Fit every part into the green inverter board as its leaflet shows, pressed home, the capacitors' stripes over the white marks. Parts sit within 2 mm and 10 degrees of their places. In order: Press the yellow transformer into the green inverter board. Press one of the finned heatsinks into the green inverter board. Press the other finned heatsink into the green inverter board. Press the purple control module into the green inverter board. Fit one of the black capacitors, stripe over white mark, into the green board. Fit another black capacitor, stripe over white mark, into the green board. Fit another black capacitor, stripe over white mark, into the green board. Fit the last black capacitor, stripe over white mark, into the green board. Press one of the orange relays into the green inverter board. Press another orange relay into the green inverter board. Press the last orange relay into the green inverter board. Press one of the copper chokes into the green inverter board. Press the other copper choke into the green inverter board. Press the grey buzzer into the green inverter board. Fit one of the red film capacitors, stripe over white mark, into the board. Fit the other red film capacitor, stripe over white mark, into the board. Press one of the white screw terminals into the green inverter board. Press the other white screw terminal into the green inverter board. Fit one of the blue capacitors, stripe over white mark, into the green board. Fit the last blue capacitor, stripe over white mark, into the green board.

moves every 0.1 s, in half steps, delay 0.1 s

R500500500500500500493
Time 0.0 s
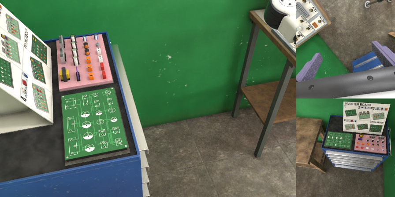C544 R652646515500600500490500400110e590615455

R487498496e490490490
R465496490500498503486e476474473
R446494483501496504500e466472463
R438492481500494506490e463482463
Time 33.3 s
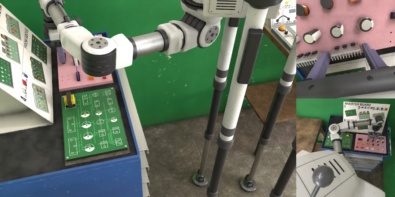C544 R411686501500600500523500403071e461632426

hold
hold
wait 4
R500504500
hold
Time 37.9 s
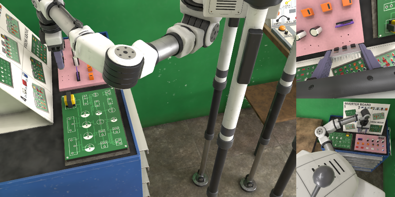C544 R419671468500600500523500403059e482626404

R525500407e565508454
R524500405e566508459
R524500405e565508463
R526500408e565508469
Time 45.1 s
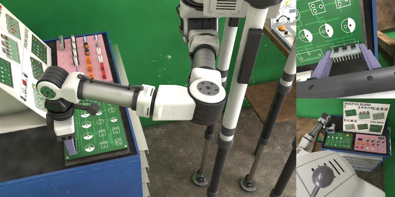C544 R438686394500600499523500403059e528636386

hold
hold
hold
hold
hold
R500500503
R500498503
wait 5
R500498503501500499514
R500498503501500499512
hold
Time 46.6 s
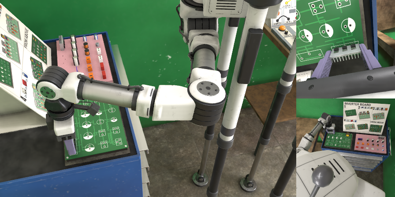C544 R439686394500600500523500403059e528637386

hold
R500500500
hold
hold
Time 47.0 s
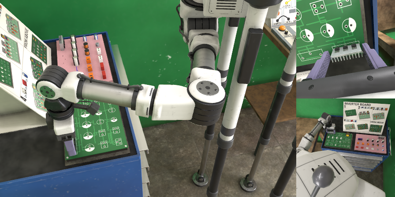C544 R438686394500600500523500403071e528636386

hold
R500490500
R500482500
R500472500
R501468501
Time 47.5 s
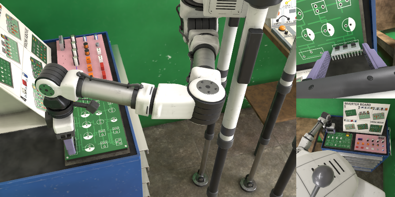C544 R439683394500600500523500403071e528635386

R499464510
R494468520
R489476534e486480503
R486486545e480484503
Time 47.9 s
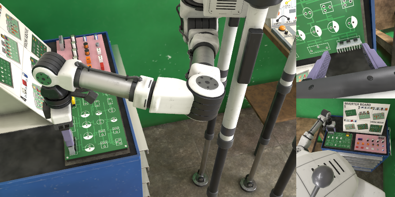C544 R437676398500600500523500403071e526632386

R485492558e476490504
R483496565e473494504
R482498569
R479500572
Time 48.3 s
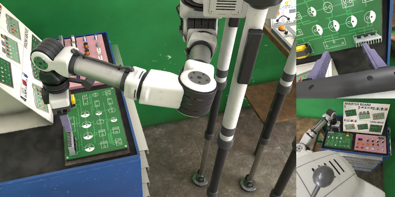C544 R434675411500600500523500403071e520630387

R475500582
R472500593e445490513
R471500601e439488519
R471502603e434490522
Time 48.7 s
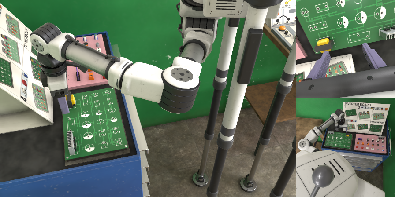C544 R429675430500600500523500403071e509628390

R472502608e429492526
R472498610e425490533
R472498610e424492537
R472498608e424492543
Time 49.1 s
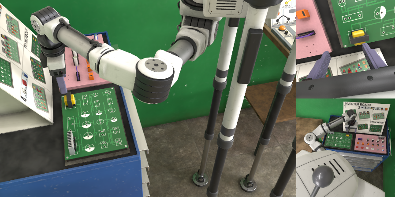C544 R423675453500600500523500403071e493626397

R474500603e427492546
R474502601e430494548
R476502598e432494551
R479502595e438494554
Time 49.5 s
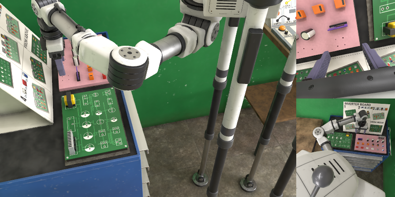C544 R418675474501600500523500403071e479625408

R481498591e442494555
R479496586e445494555
R479498584e449496557
R481500582e452496560
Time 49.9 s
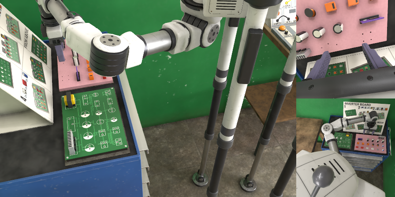C544 R414675492501600500523500403071e467623420

R479500575
R479498569
R479500567
R482504564
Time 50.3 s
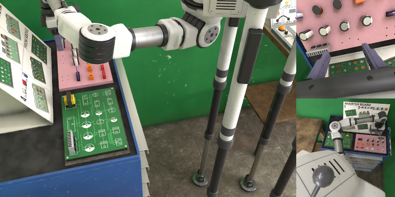C544 R410675507501600500523500403071e459624432

R482506558e473498550
R485506552
R488508547
R489516540
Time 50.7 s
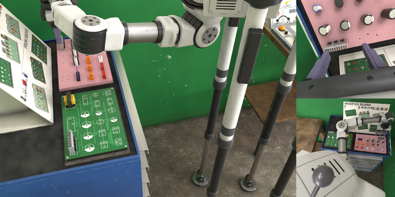C544 R407676519501600500523500403071e454624442

R490524527
R494530514
R497530506
R500526503
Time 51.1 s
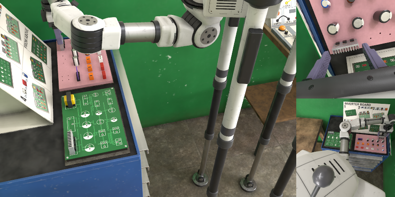C544 R406682522501600500523500403071e452627445

R500524500
R501522499e500504497
R501516499
R501510501
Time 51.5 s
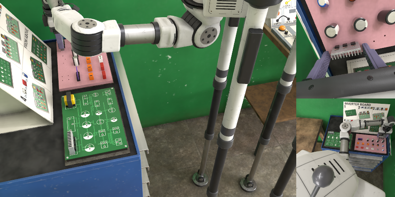C544 R406686522500600500523500403071e452629445

R500506503
hold
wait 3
R501500499
R503500497500500500460
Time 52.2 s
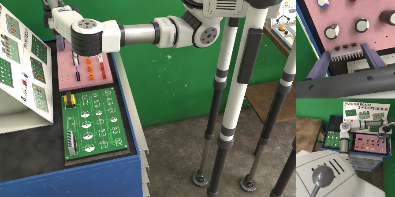C544 R406687523500600500523500403071e452629445

R501500496500500500460
R500500497500500500460
R500500500500500500460
R500500500500500500490
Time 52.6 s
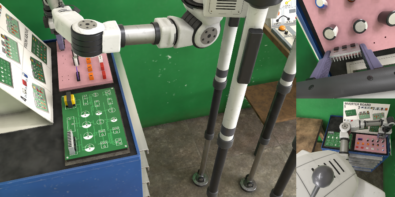C544 R406687522500600500523500403059e452629444

R500500500500500500490
R500500500500500500490
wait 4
R500492500
R501482499
R500472500
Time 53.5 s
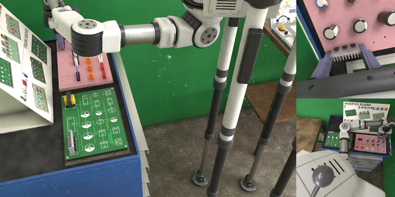C544 R406685522500600500523500403059e452629444

R500464500
R500458497
R501456493
R506460480e511474486
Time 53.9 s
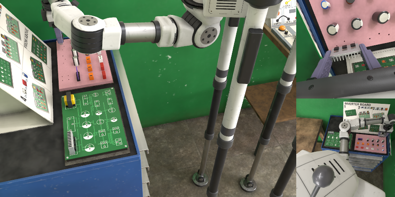C544 R406677522500600500523500403059e453625444

R510468467
R511476458
R512484453
R515494445
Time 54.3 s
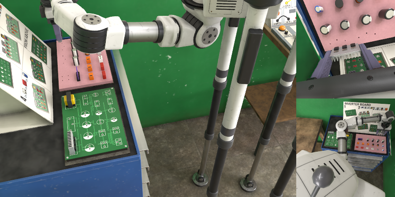C544 R408672514500600500523500403059e456622437

R517498438
R518500431e535496442
R519502424e539496440
R522502415e548500435
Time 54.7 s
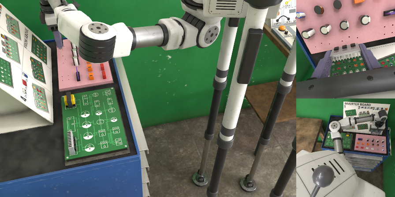C544 R412672499500600500523500403059e463622425

R524500408e553504432
R528496401e560504430
R532496399e568504432
R532502399e569508436
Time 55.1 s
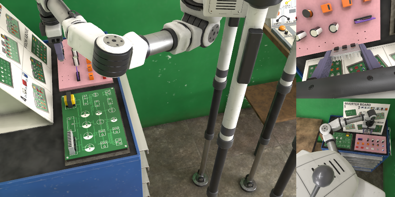C544 R417671479500600500523500403059e476623411

R531506404e568510443
R525506407e566510450
R524504408e566510456
R522502409e565510460
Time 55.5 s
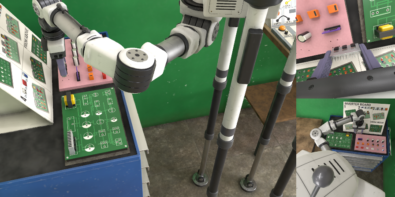C544 R423672459500600500523500403059e490625400

R524500411e562508466
R521498416e556506471
R518496425e551504477
R518498431e548504480
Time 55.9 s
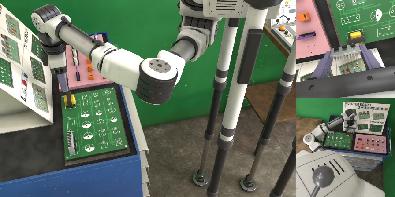C544 R427672442500600500523500403059e502627393

R518500433e547506481
R518500436e542506486
R515500439e538506487
R512500445e532504490
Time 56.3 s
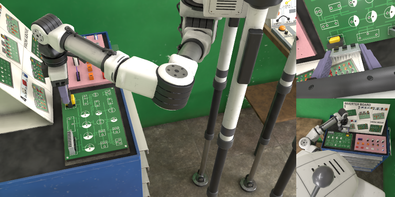C544 R431672429500600500523500403059e511628390

R511500449
R511506452
R510512456
R507520467
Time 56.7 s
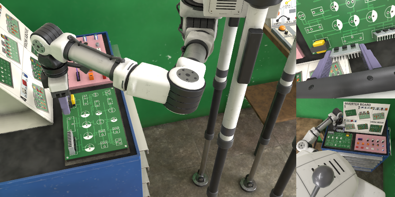C544 R433673419500600500523500403059e516630388

R504526479
R503530489
R501530496
R501524499e504506499
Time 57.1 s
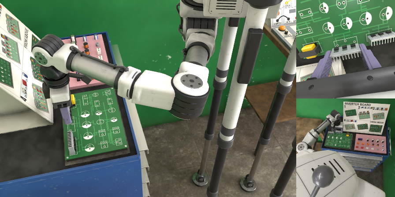C544 R433679415500600500523500403059e518633387

R500518500
R500514500
R500514500
hold
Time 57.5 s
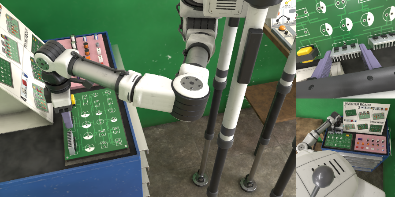C544 R433683415500600500523500403059e518634387

hold
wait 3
R497500500
R497502500
R500506500
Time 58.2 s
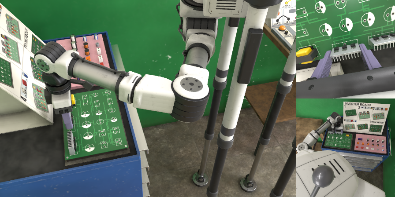C544 R433683415500600500523500403059e518635387

R500506500
hold
R500502500
R500504500
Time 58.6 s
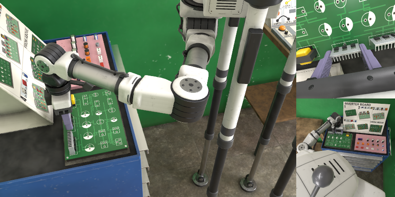C544 R433684415500600500523500403059e518635387

R500506500
hold
R500504503
hold
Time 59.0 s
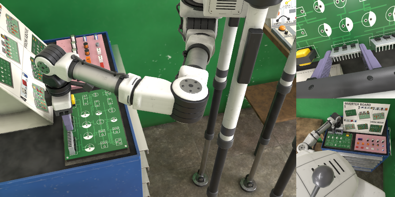C544 R433685415500600500523500403059e518636387

R500504500
R500504500
hold
R500502500
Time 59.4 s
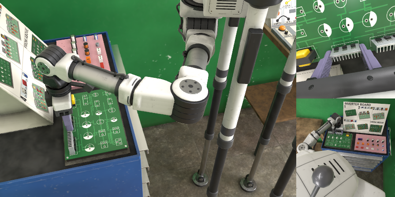C544 R433686416500600500523500403059e518636387

hold
hold
R500504500
R500506500
R500510500
hold
R499512501
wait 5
R499504499
hold
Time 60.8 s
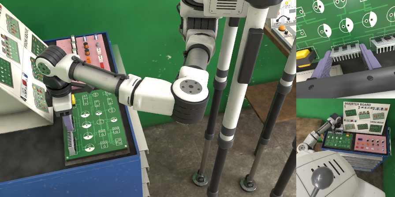C544 R433686415500600500523500403059e518637387

hold
hold
R497502500
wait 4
R499500499
R500496500
hold
hold
hold
